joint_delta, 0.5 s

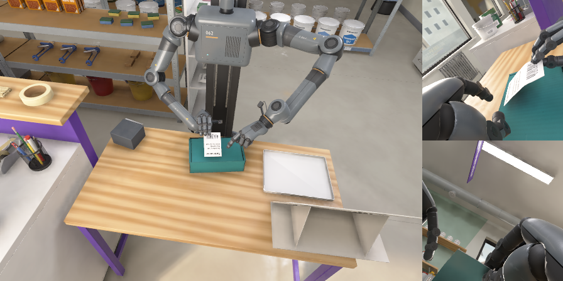R joints 18 33 -67 87 -104 -73 137, 516 -16 935, 98 19 -11, 12 -4 99, 0, tips 17 42 123, 24 52 124, 6 53 124, -13 48 121. L joints 74 79 -105 107 -13 9 100, 555 138 929, 9 -25 -96, -66 71 -24, 3, tips 35 -56 109, 29 -110 121, 6 -41 64, -13 -37 59. Torso joints 672. Base. Camera 1311 75 1752, -68 -6 -73, -13 99 3

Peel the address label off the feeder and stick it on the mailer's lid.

R507469495436473459540501t505528485i498481490m500488493r499501500 L500500500500500500500499t500500500i500500501m500500501r500500500 B500500500
